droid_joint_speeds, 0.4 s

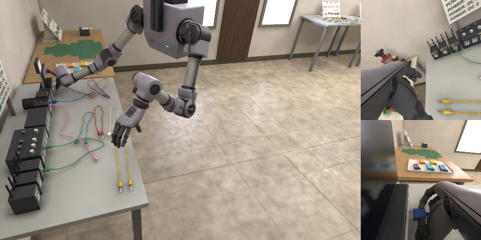R joints 21 29 42 -18 -69 142, 428 -696 27, 34 -32 -88, -73 -68 -3, 6, tips 12 31 107, 22 59 110, 5 45 63, -12 43 56, -28 40 51. L joints 19 13 118 13 -99 6, 521 322 262, 0 0 -100, -100 0 0, 96, tips 15 12 123, 26 -106 124, 5 -106 125, -16 -106 122, -40 -102 103. Torso joints 587. Base. Camera 942 1005 897, -60 -56 -57, -72 69 6

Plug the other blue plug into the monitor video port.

[0.04, -0.01, -0.06, -0.02, 0.03, 0.00, 1.00, 0.000, 0.000, 0.000, 0.000, 0.000, 0.000, 0.000, 0.000, 0.000, 0.000, 0.000, 0.000, 0.000, 0.000, 0.000, 0.00, 0.00, 0.00, 0.00, 0.00, 0.00, 0.00, 0.000, 0.000, 0.000, 0.000, 0.000, 0.000, 0.000, 0.000, 0.000, 0.000, 0.000, 0.000, 0.000, 0.000, 0.000, 0.000, 0.000, 0.000, 0.000]
